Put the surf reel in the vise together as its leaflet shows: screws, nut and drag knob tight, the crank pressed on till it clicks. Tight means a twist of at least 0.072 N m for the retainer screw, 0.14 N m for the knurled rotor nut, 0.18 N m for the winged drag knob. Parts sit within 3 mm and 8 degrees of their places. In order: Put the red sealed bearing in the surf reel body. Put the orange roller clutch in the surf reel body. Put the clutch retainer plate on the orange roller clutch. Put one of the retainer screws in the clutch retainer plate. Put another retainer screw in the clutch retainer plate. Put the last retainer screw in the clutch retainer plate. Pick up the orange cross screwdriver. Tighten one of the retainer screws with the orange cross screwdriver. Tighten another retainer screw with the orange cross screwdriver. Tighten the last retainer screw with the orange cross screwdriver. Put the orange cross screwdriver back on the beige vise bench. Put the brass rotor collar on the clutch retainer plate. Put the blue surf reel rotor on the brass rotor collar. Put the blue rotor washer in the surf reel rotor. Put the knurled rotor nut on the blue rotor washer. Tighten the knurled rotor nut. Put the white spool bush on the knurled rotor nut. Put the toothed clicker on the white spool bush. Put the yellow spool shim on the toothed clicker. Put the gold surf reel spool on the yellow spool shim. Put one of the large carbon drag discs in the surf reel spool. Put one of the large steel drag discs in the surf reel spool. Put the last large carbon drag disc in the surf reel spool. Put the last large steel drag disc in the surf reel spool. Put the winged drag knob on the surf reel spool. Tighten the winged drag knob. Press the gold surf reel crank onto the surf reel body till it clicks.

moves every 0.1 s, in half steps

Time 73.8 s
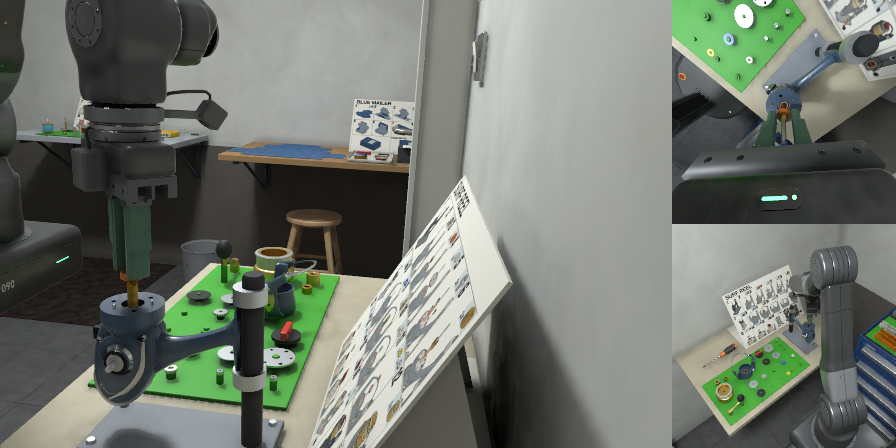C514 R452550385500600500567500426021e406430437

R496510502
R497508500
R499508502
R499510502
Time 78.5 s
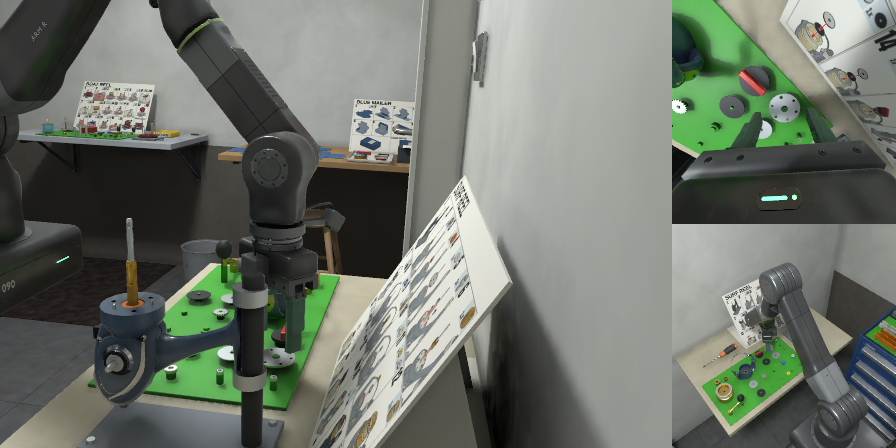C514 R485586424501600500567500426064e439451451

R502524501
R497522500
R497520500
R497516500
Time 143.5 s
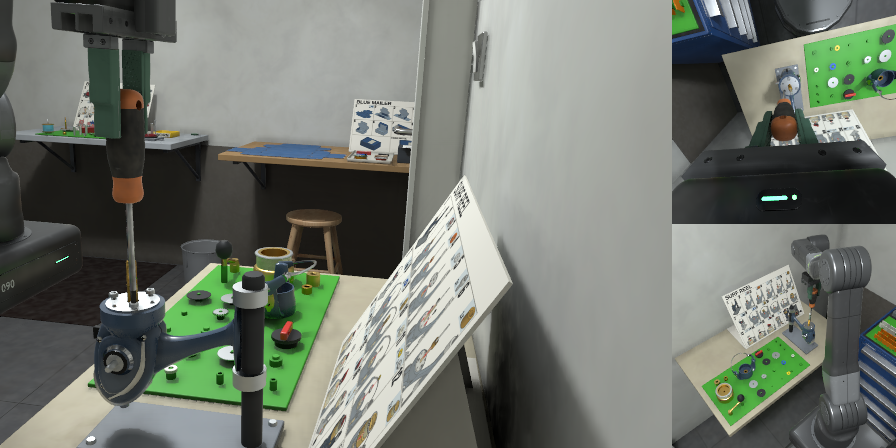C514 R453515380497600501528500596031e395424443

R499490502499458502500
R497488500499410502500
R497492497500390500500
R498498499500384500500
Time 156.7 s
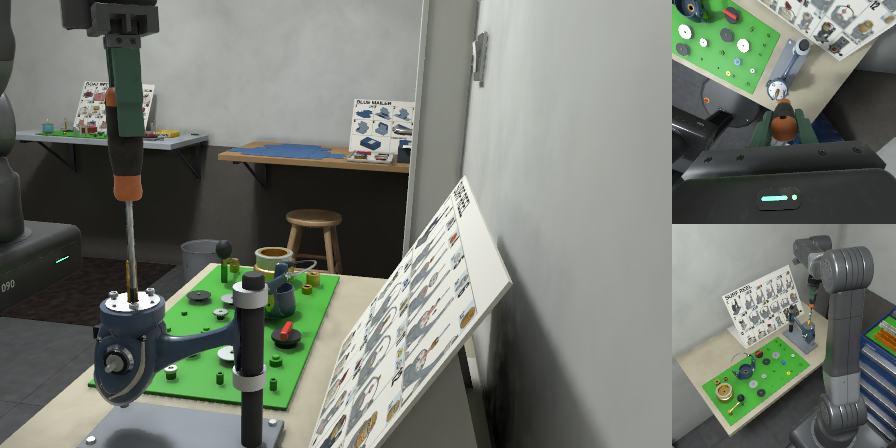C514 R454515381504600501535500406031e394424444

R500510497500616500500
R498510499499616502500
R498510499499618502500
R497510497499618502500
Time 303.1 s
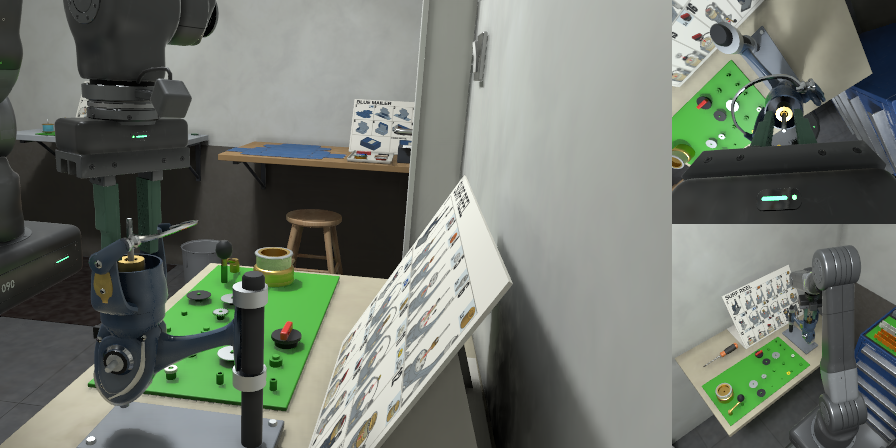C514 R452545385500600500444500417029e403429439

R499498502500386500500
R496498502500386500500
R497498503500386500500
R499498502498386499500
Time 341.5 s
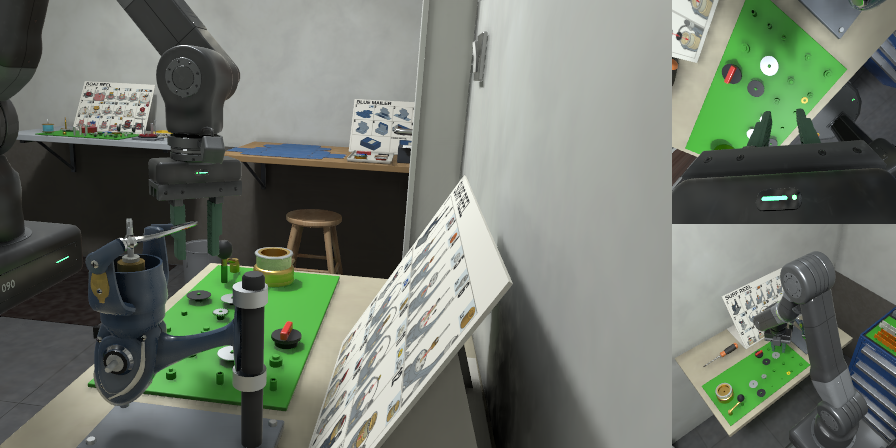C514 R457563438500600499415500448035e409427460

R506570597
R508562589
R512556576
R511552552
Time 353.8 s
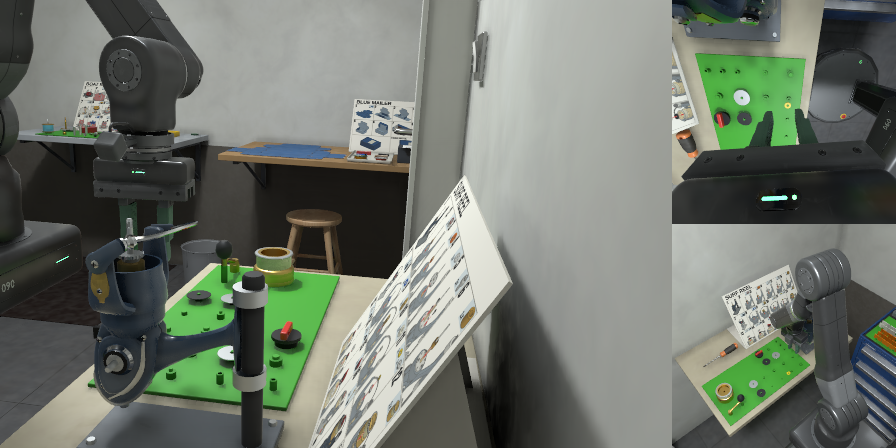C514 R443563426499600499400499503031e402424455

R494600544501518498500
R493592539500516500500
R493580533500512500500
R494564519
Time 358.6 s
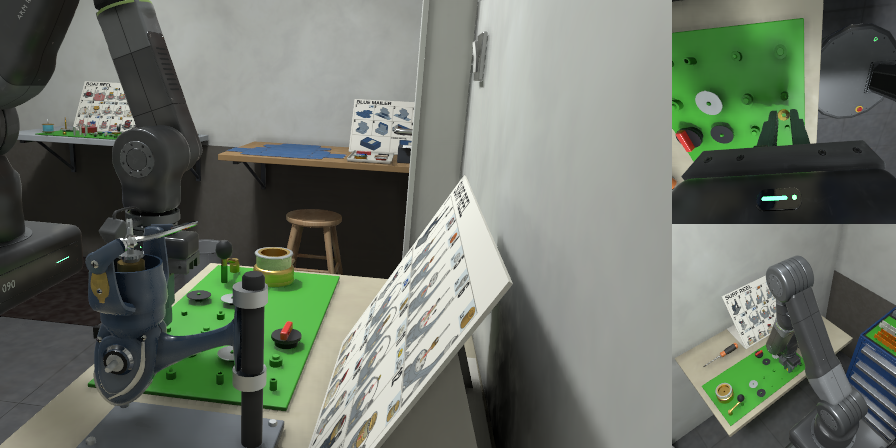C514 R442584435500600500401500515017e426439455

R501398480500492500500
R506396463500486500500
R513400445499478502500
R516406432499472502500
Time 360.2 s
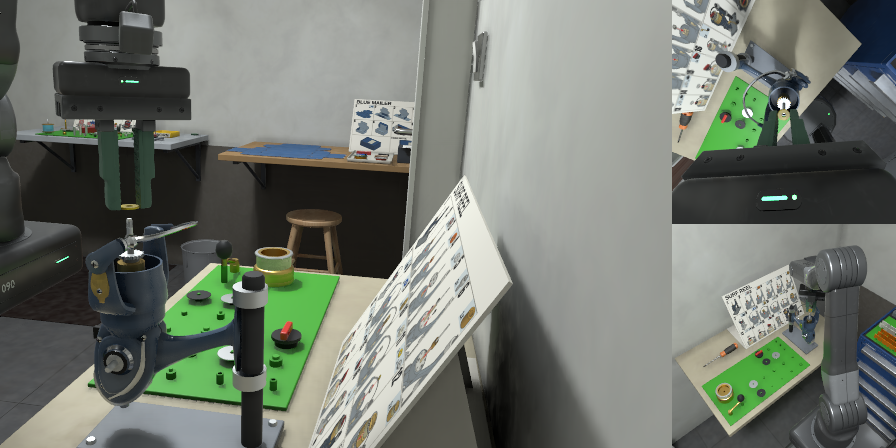C514 R452534385500600499415499447017e398425442

R497508503
R497504503
hold
hold
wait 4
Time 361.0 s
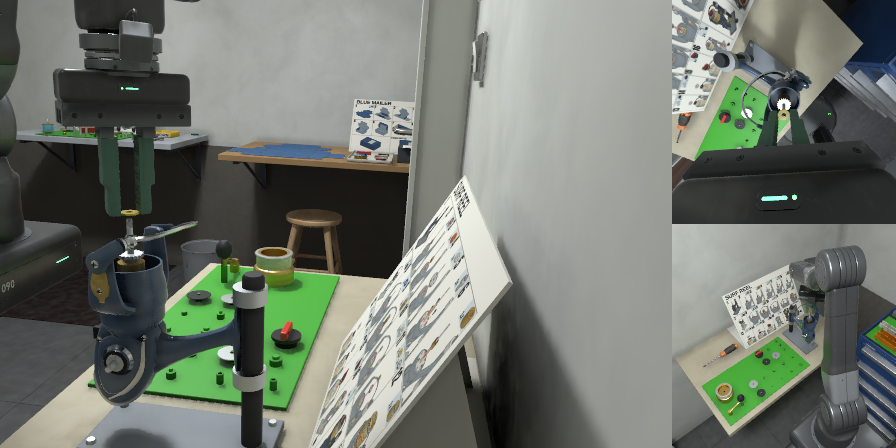C514 R452535385500600500415499447017e399426442

R497500503
R497504503
R497508503
R499512502
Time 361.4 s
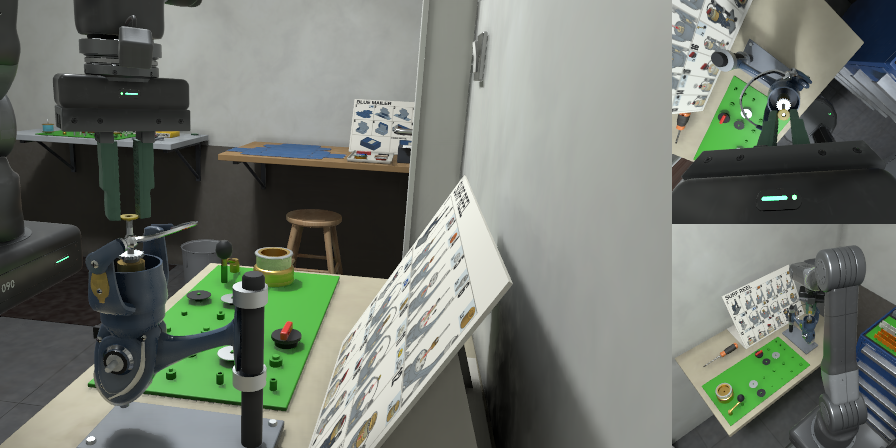C514 R452536385500600500415499447017e399426442

R499512502
R499510502
R499510502
R497510503
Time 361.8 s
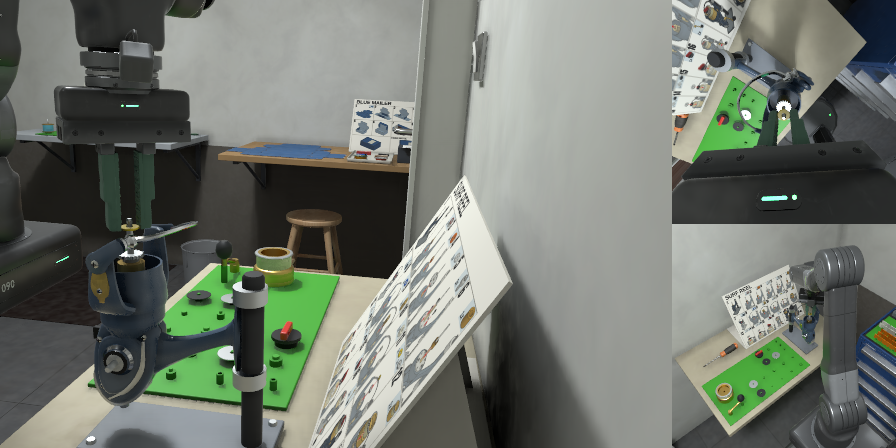C514 R452538385500600499415499447017e400427441

R499510504
R499510504
R497510503
R497508503
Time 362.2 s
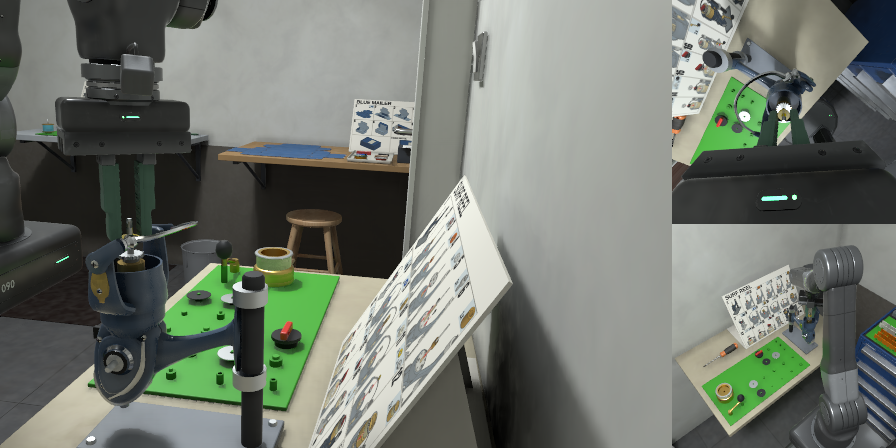C514 R452541385500600499415499447017e401427440

R500508503
R500510503
R500510503
R499510502
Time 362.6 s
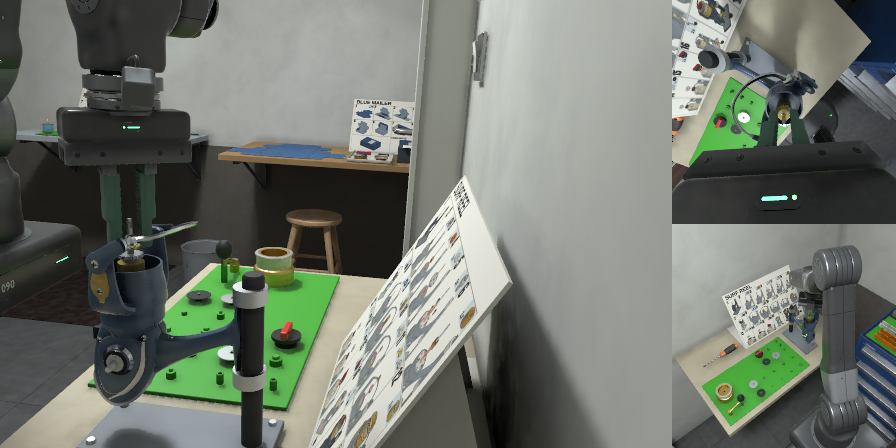C514 R452543385499600499415499447017e402428440

R499510502
R499510502
R499506502
hold
hold
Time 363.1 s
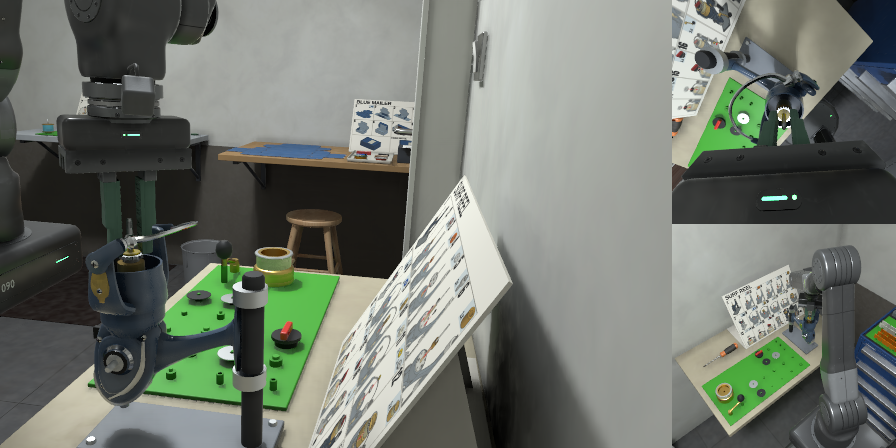C514 R452545385500600499415499447017e403428439

R499498502
hold
hold
hold
R499500502500500500514
R499500502500500500509
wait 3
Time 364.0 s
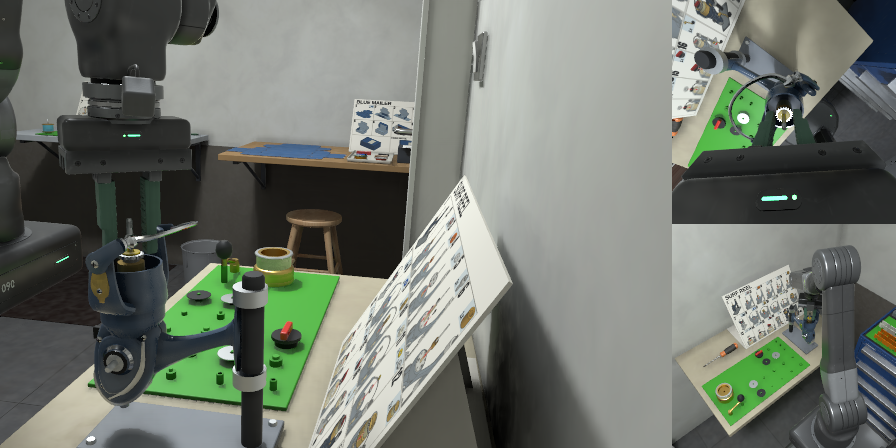C514 R452545385499600500415499447026e403429439

R499498502
R499490502
R497474503
R498452509
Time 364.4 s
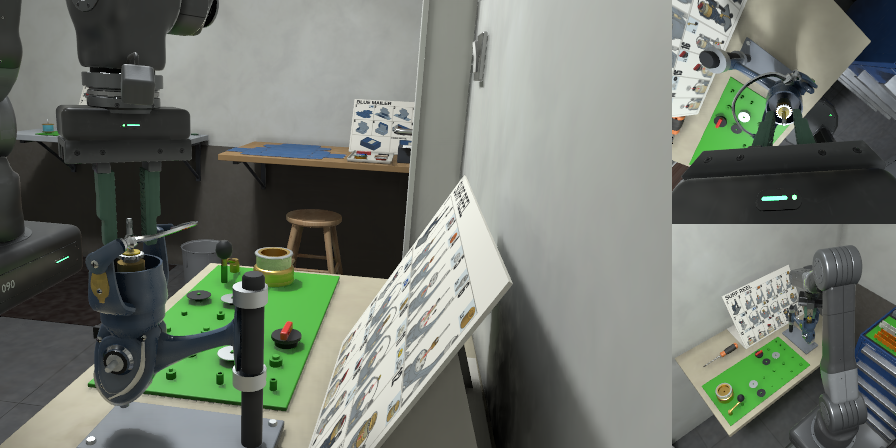C514 R452541385499600500415499447026e402428440

R503426521
R509420542500504500511
R513446574500514500500
R517480601500520500520
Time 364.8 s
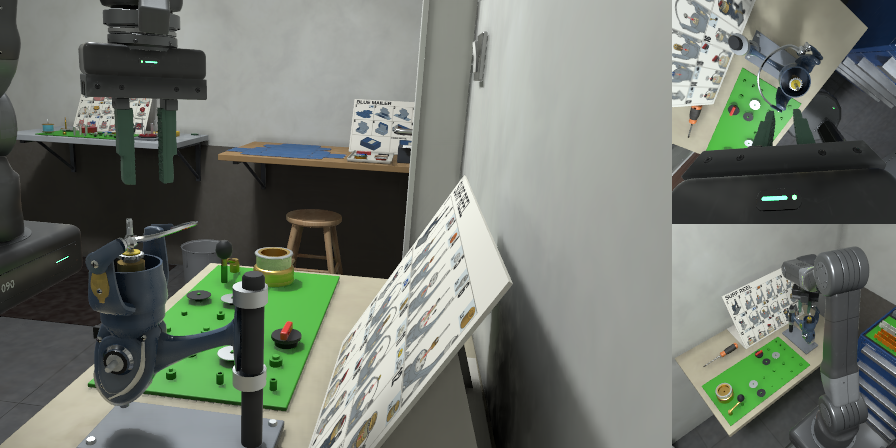C514 R454528397500600499412499453026e395423448

R516504614500520500500
R514516617500520500529
R517520619501520498500
R521518620501520498537
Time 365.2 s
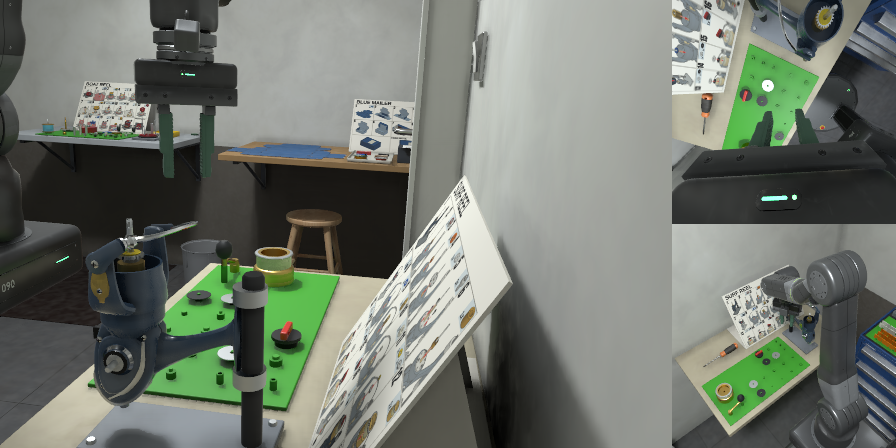C514 R458532423500600499406499467043e392420458

R524514620501520498500
R525514619501520498519
R523516614503520500500
R522520613502518501512
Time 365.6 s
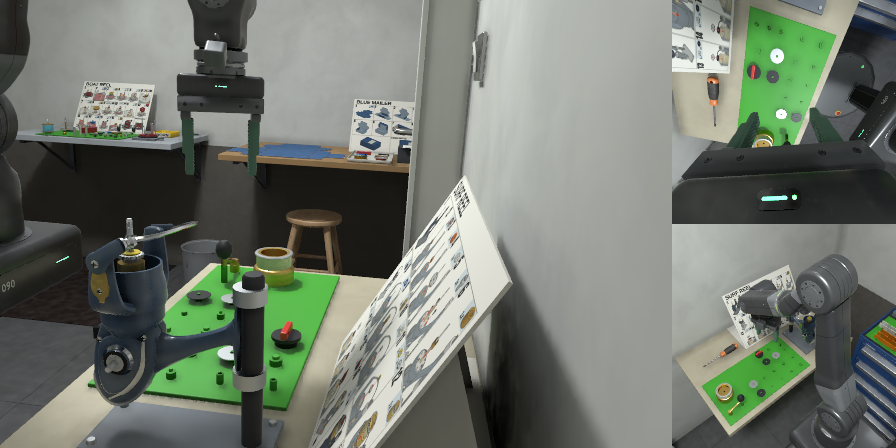C514 R463535448499600499402499482082e392420466

R522524616500518500500
R525532616501520498500
R526544609501520498500
R525556603501518498500
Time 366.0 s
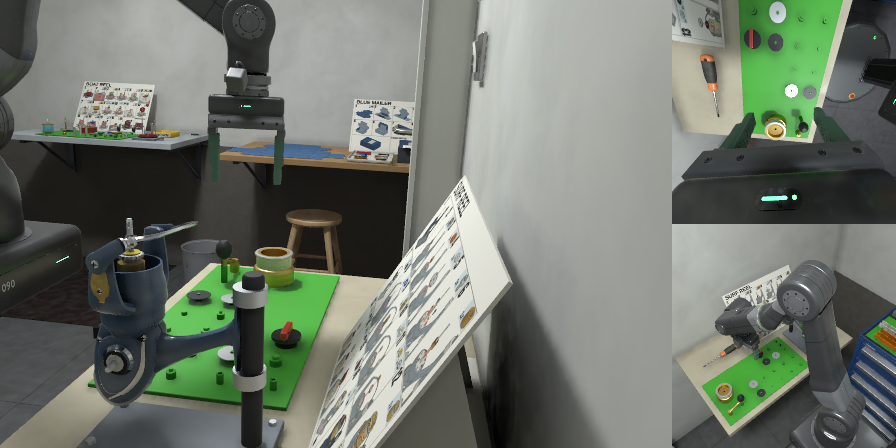C514 R469543472499600499400499496084e399422475

R521564599503516500500
R516568595503514500500
R517574591501514498500
R517574585501514498500
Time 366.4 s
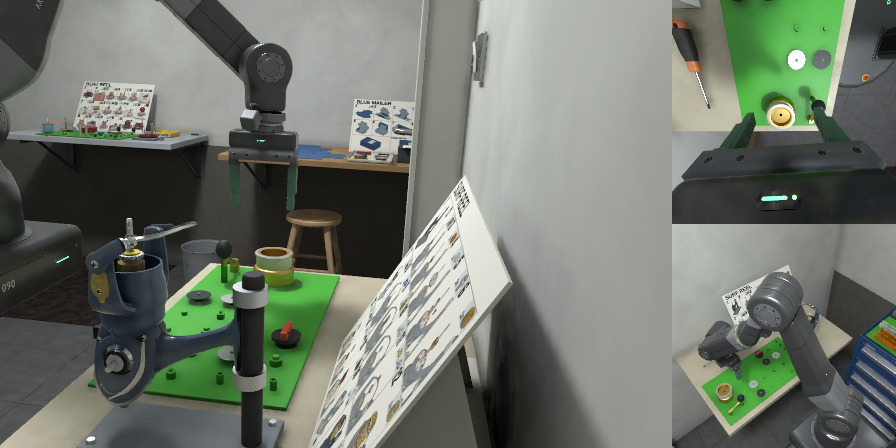C514 R473558493499600499400499507084e410429486

R515568575501514498500
R510560559501510498500
R506554536501506498500
R504544517
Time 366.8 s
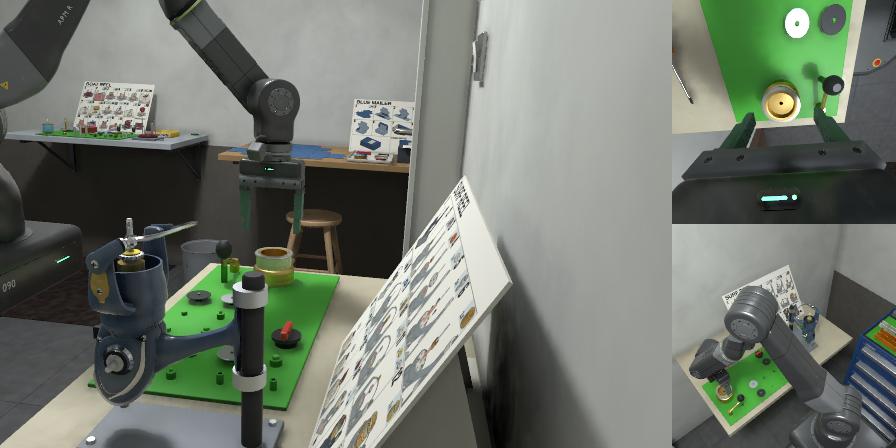C514 R475571504500600499401500514084e420437496

R502528504
R498516499
hold
R497502497
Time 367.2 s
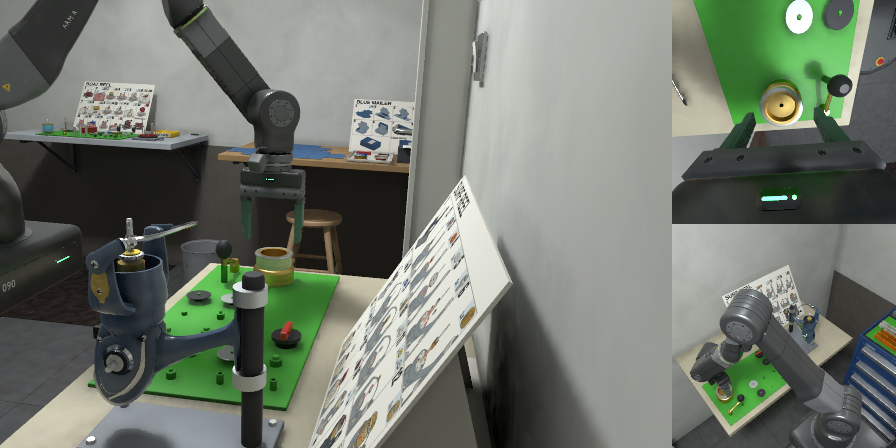C514 R475575504500600499401500514084e423440498

hold
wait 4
R498498496
hold
hold
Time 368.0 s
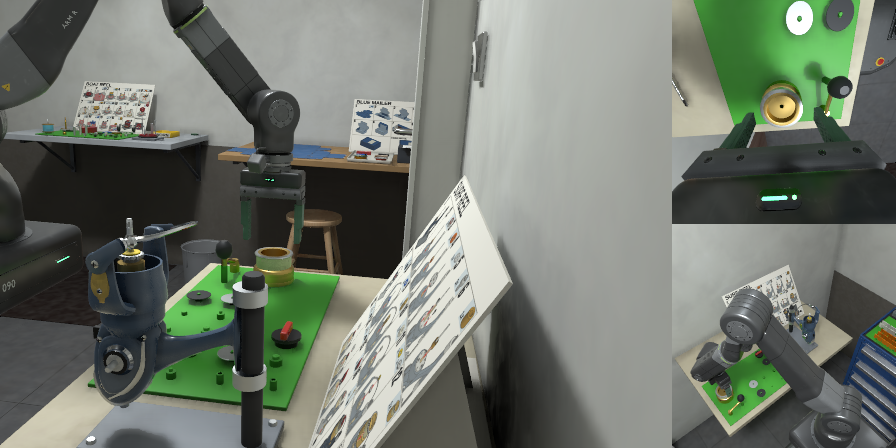C514 R475575504500600499401500514084e423440498

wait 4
R501510498
R504524498
R504530498
R503528500
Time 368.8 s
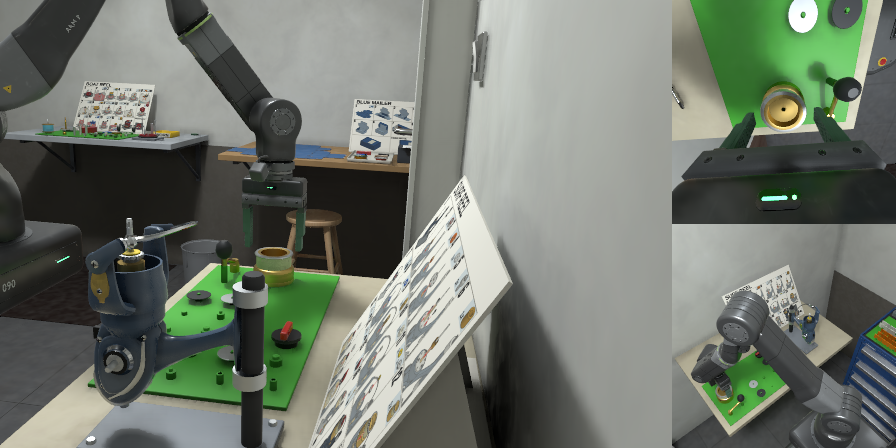C514 R476579504500600499401500514084e426443499

R500520500
R497514500
R496508499
R497504497
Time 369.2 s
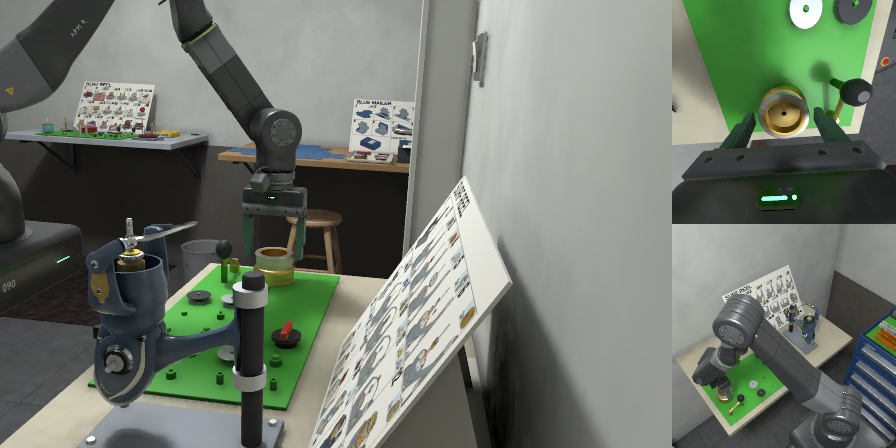C514 R476583504500600499401500514084e428445500

hold
hold
R497498497502500501482
hold
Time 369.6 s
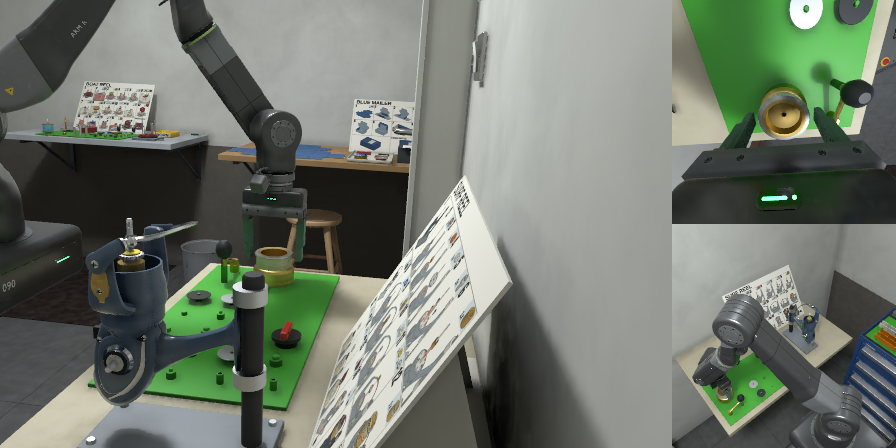C514 R476583504499600500401500514084e428445500

R498498499
hold
hold
hold
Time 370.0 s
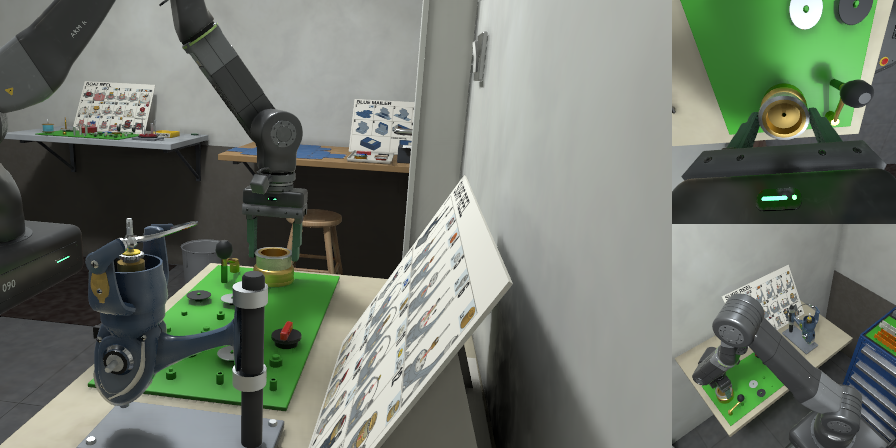C514 R476583504499600500401499514071e428445500

hold
R497498500500500500495
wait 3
R497482497
R494462495
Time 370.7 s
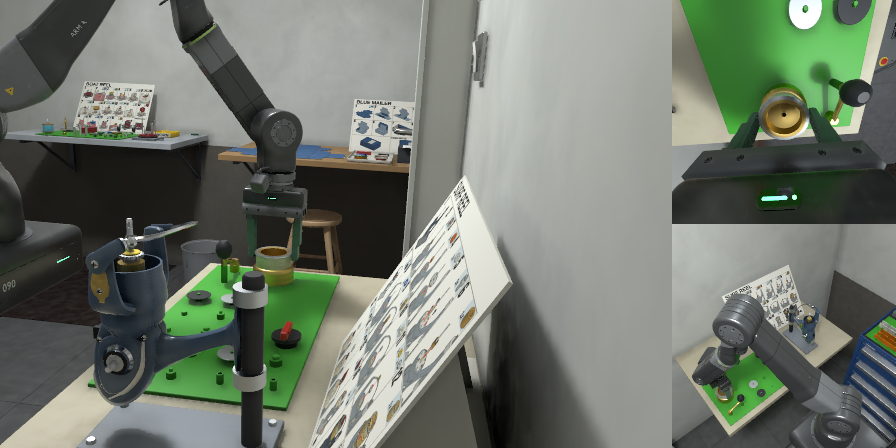C514 R476582504499600500401499514071e428445500

R488446471
R483440443
R482436416
R479438401
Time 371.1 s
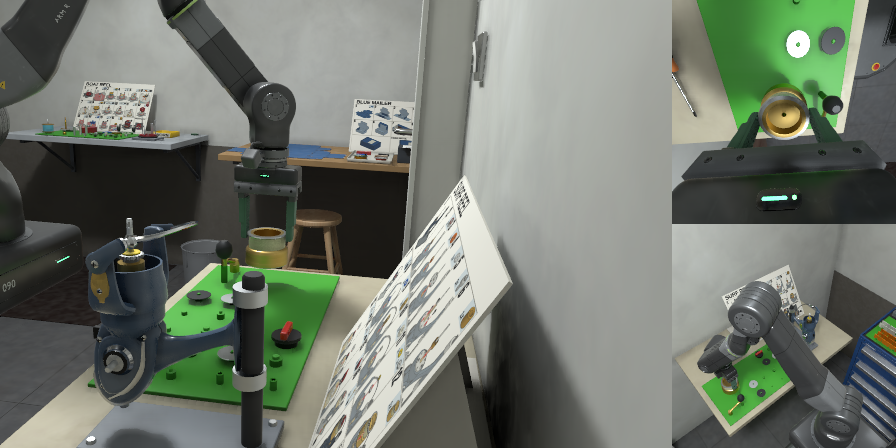C514 R473570493499600500401499514071e420436490

R480438397
R480438394
R480438394
R479438395
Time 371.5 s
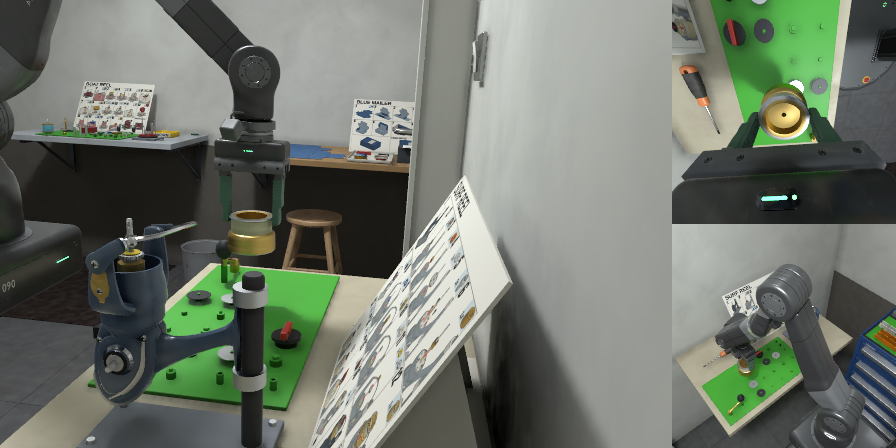C514 R469557470499600501401499514071e410428477

R476436398
R475436400
R479436398
R483436396
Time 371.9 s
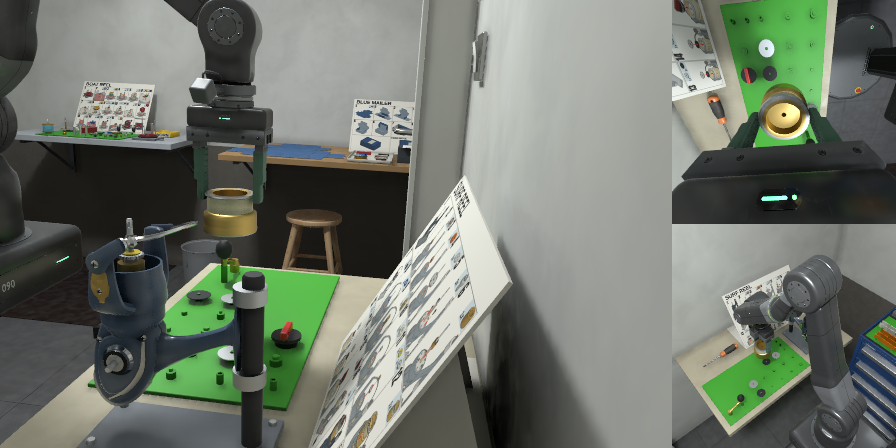C514 R464543448499600501401499514071e399422467

R483436396
R481436399498502499500
R477438401
R475438400
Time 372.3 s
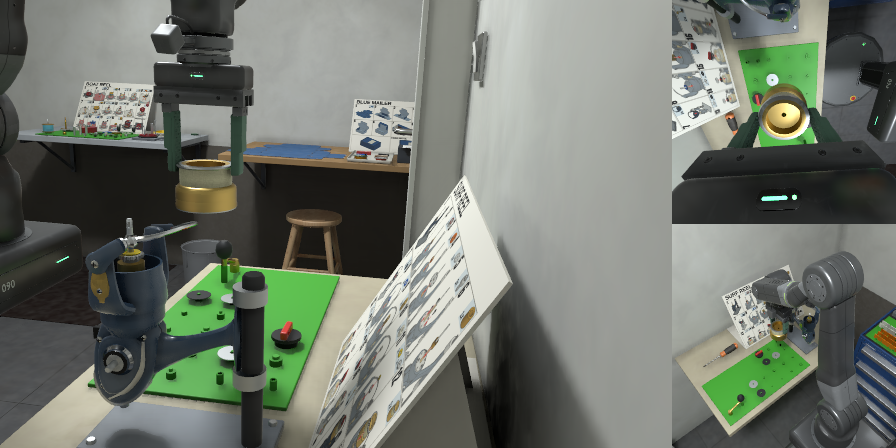C514 R460530426500600501401500515071e391420461

R476440398
R477440394
R479440392
R479444395
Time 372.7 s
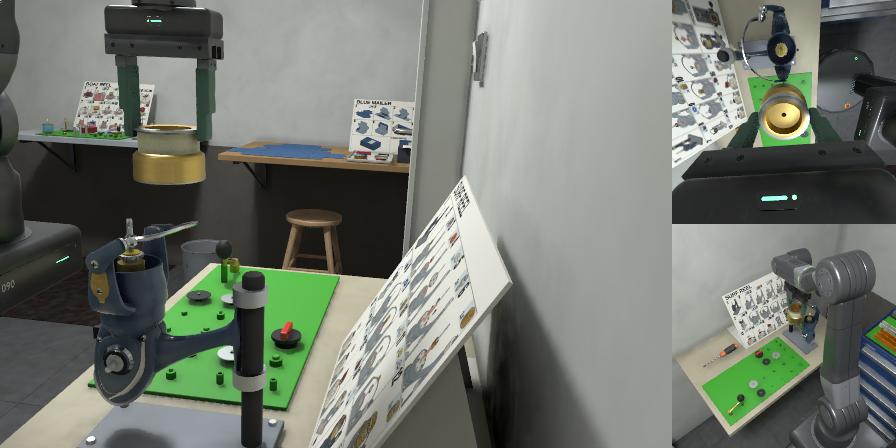C514 R455517404500600501401500515071e388420455

R479458398
R480480407
R488524437
R496560473
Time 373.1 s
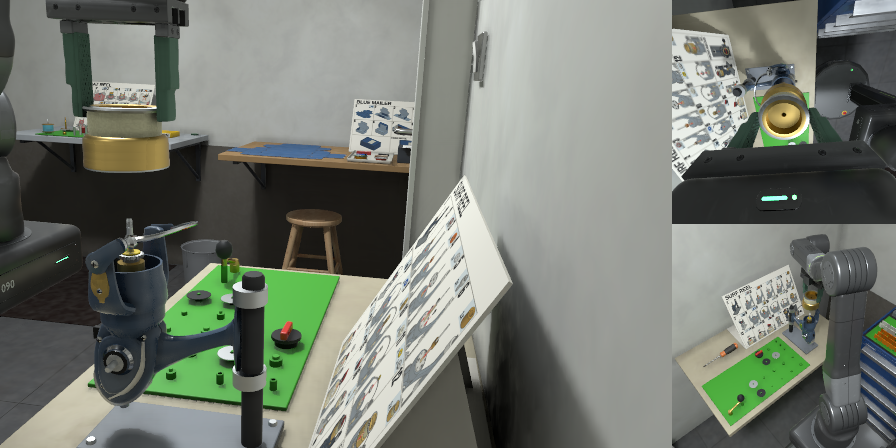C514 R452514384500600501401500515071e391422447

R501568496
R499556502
R497536503
R497518503
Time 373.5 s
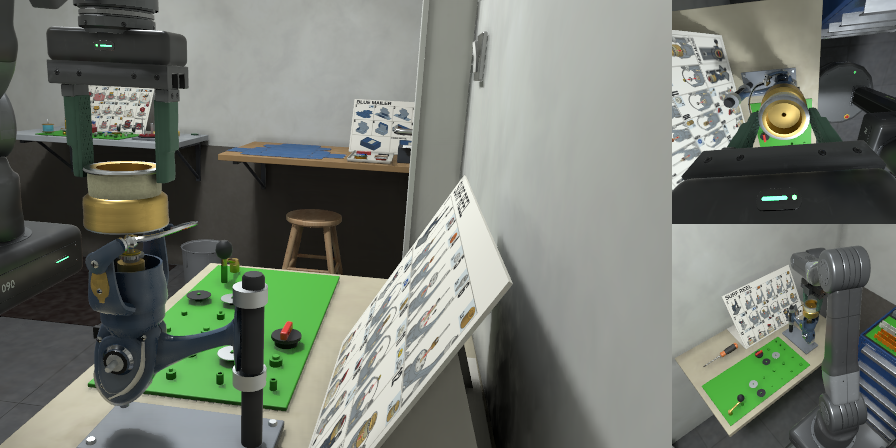C514 R452527384500600500401500515071e396424443

R497506503
R497502503
hold
hold
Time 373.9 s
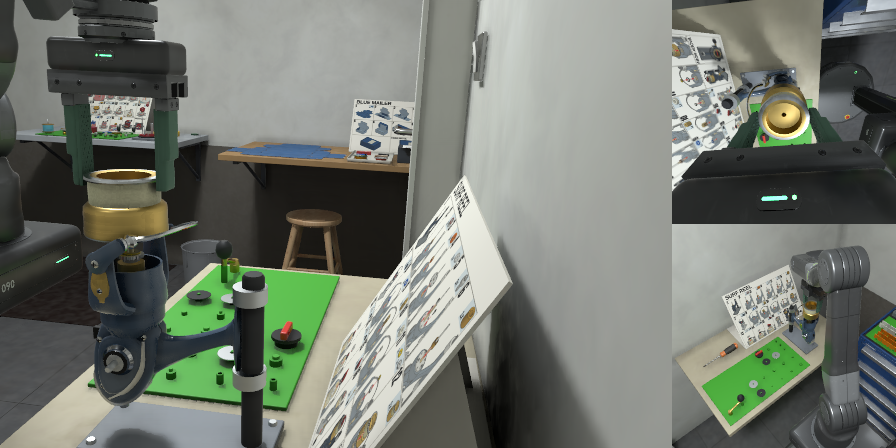C514 R452528384500600500401500515071e396424443

hold
hold
R500498503
R499498504
R498498506
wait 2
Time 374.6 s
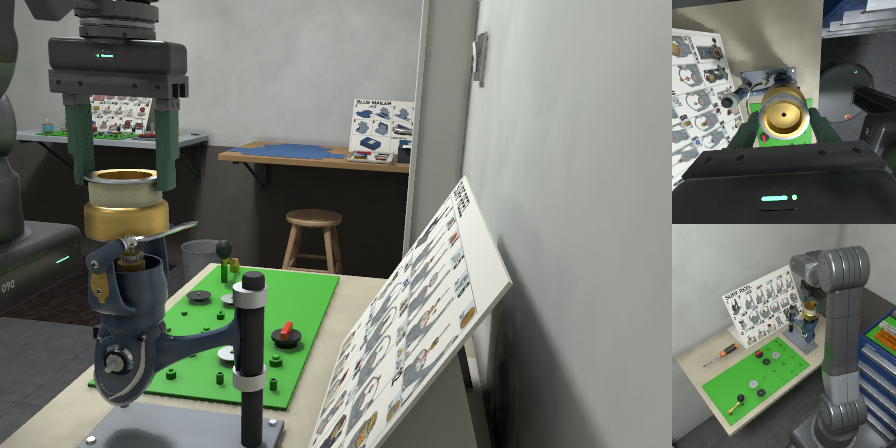C514 R452528384500600500401500515071e396424443

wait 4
R500500503
R500504506
R500508506
R497508503
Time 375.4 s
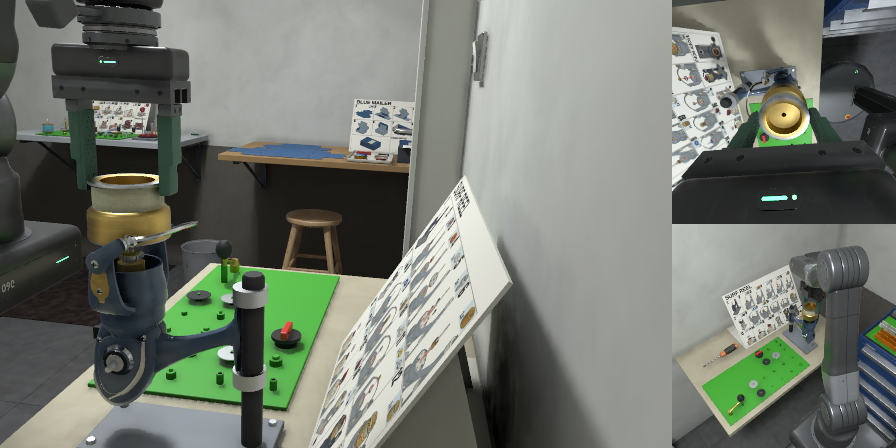C514 R452530385500600500401500515071e396425443

R496508502
R497510500
R499510502
R499508502
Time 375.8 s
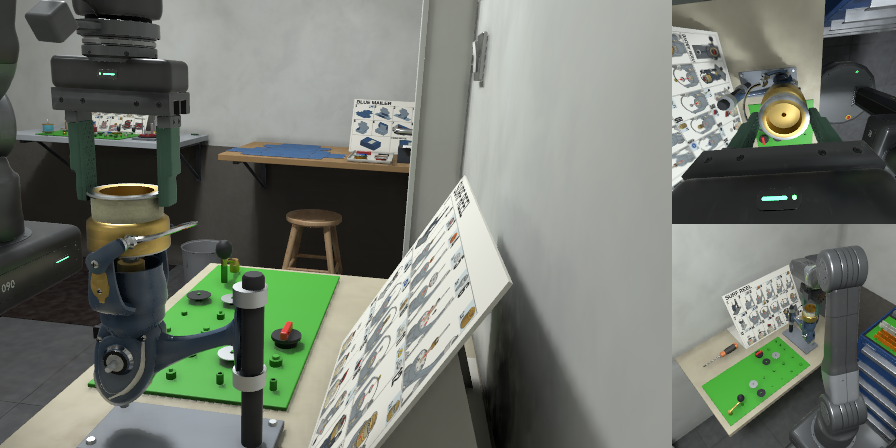C514 R452532385500600500401500515071e397425443

R499508502
R499508502
R499508502
R500506503
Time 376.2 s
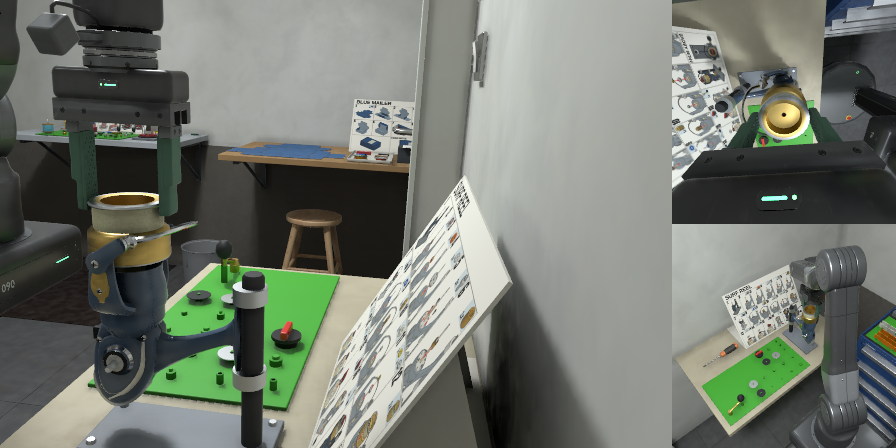C514 R452534385500600500401500515071e398426442

R500506503
R499506504
R499506502
R499508502
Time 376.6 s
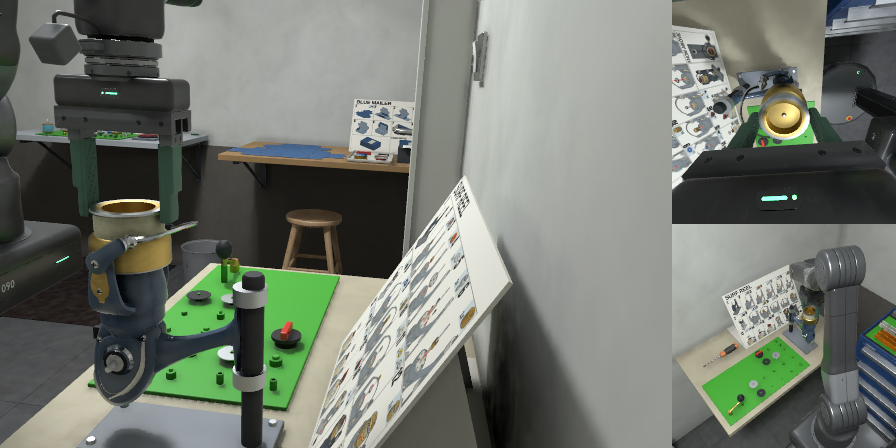C514 R452536385500600500401500515071e399426441

R499508502
R499508502
R497508503
R497510503
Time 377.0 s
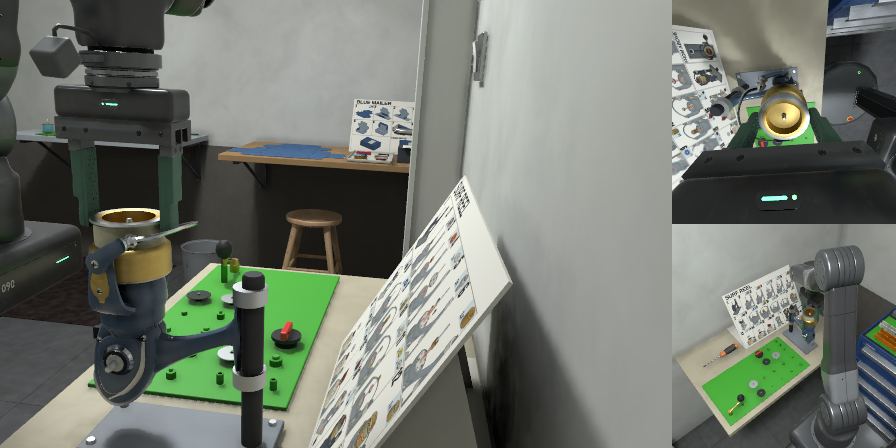C514 R452538385500600500401500515071e400427441

R497506503
hold
R499498502
hold
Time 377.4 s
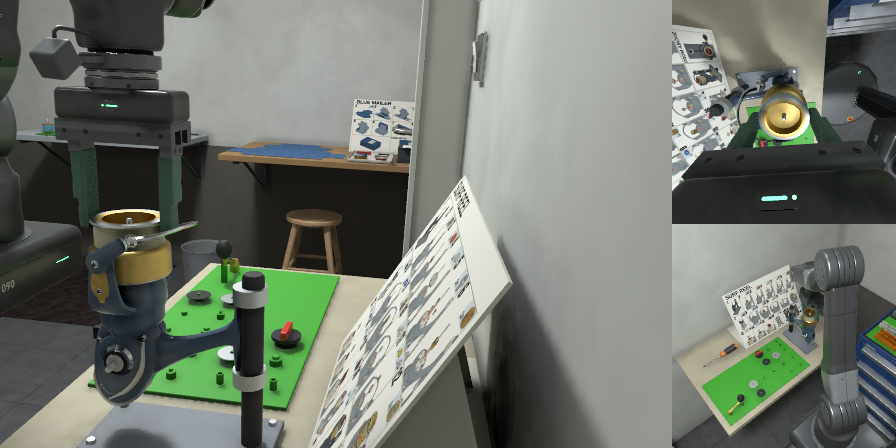C514 R452538385500600500401500515071e400427441

hold
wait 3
R499498502500500500514
R499498502500500500509
hold
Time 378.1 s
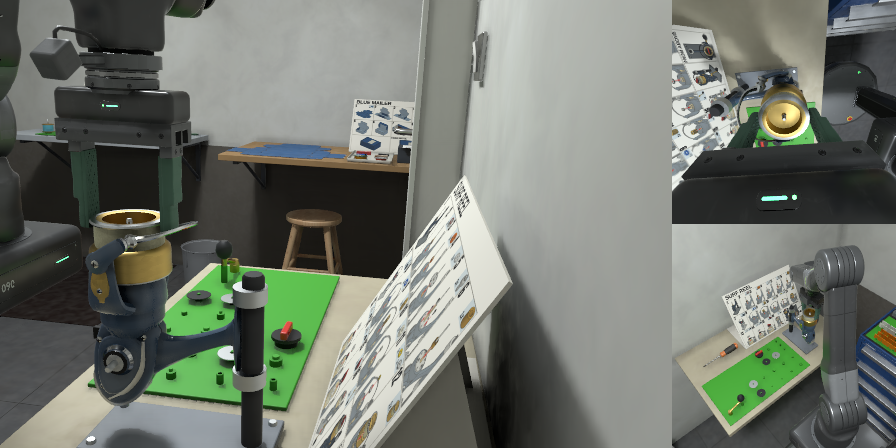C514 R452539385500600500401500515071e400427441

hold
hold
hold
R499484502
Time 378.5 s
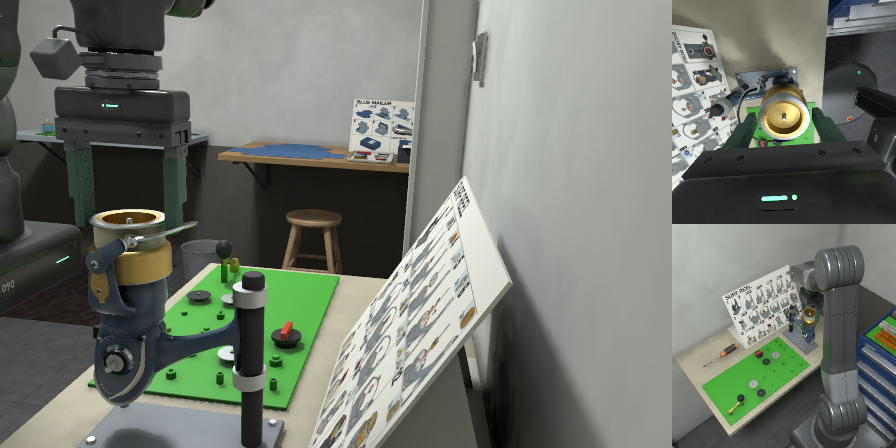C514 R452538385500600500401500515080e400427441

R498460499
R499434504500498500500
R504412520500496500500
R514438546500486500491
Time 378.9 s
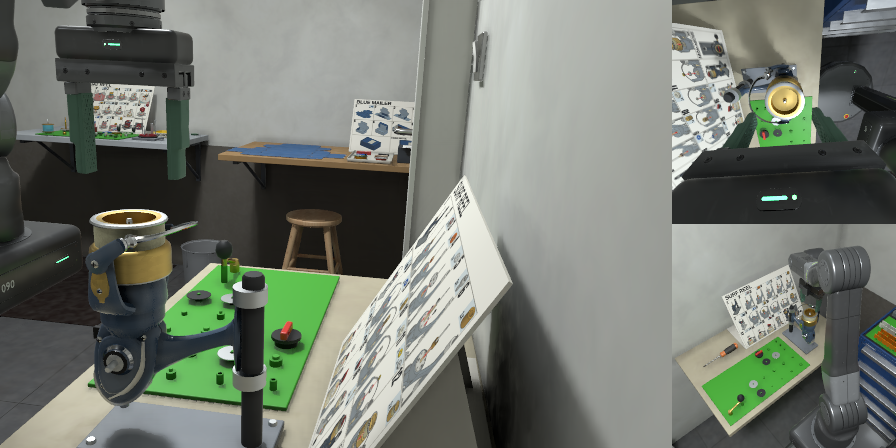C514 R453523387500600500401500512080e395424445

R522504576500468500500
R530558591500456500485
R533576594500456500500
R531580590500458500478
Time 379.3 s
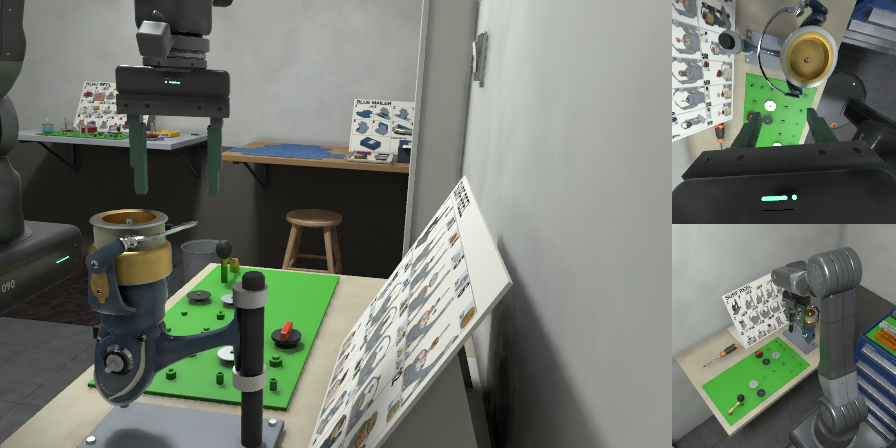C514 R460535406499600500402499481057e398423451

R527584586500460500500
R525588585500460500495
R527588586501462498500
R526588583501464498500
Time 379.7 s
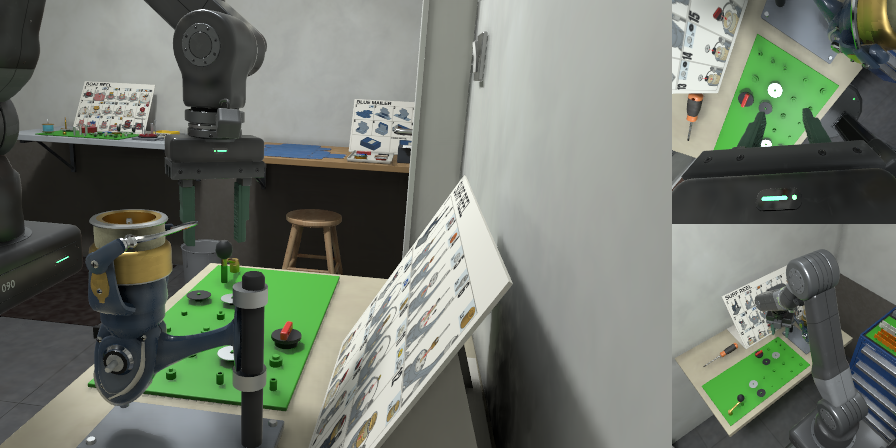C514 R466555424499600499411499454053e409428455

R529590574501468498500
R526592565501472498500
R519590558500476500500
R511580546500482500500
